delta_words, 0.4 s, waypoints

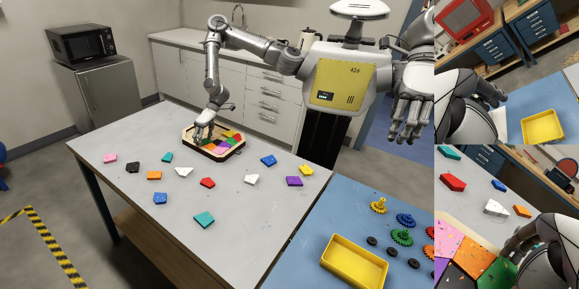R -62 652 947, -8 99 -11, -64 -14 -75, 54, tips 13 15 134, 26 86 135, 6 86 135, -11 46 60. L 432 304 510, 0 100 0, 42 0 91, 104, tips 9 10 133, 25 -112 135, 7 -113 135, -11 -113 131. Base. Camera 1543, 0 58 81, 100 0 0

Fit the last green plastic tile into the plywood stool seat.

R near 1 close 1t500499500i500500500m500500500r500500500 L right 0 B500500500
